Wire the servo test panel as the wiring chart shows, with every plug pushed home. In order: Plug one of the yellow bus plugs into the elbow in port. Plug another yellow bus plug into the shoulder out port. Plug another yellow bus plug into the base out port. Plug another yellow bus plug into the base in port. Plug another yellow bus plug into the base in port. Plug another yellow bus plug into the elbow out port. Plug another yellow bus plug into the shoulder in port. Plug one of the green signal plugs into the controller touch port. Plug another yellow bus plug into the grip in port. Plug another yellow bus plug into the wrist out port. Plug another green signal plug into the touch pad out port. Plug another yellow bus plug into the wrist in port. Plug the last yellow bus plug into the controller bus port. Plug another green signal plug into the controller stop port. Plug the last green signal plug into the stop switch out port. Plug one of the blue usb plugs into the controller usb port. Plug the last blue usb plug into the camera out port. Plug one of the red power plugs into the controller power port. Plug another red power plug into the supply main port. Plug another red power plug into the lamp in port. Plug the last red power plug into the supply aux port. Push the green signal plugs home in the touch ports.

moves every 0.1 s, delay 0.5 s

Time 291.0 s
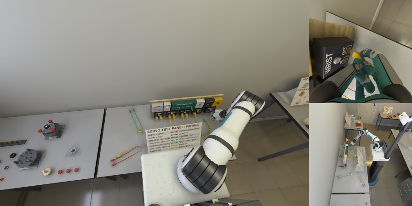C553 R645750403496588548453541421022t500533587i513492645m496490624r490508644l518506602e608609333

hold
hold
R499498499
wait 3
R498499501
R498499503
R499499503
R499499501
R499499501
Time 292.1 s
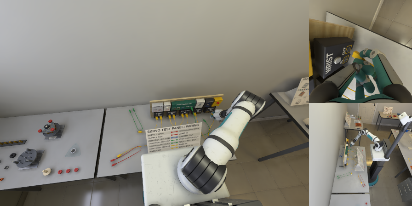C553 R645749403496588548453541422021t500532586i513492645m496490624r490508644l518506602e608609333

R499499502
R498499502
R498499501
R499499501
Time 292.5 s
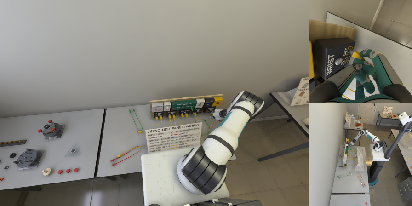C553 R645749405496588548453541422021t500532586i513492645m496490625r490508644l518506602e608609334

R499498502
R499498502
R499498502
R499499503
